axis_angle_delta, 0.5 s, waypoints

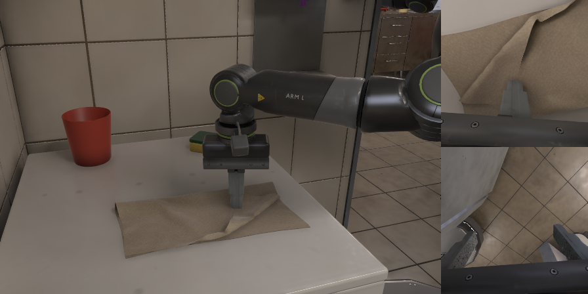R 470 -641 124, 0 0 -100, 0 -100 0, 110. L 416 482 16, -3 -1 -100, 91 41 -3, 0. Camera 156 1046 386, 42 -82 -39, -89 -46 0

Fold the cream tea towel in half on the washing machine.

right position: 0.0 0.0 0.0
left position: -0.5 -0.4 0.2; rotation: -0.03 -0.49 -0.87 0.7; gripper: 2.5
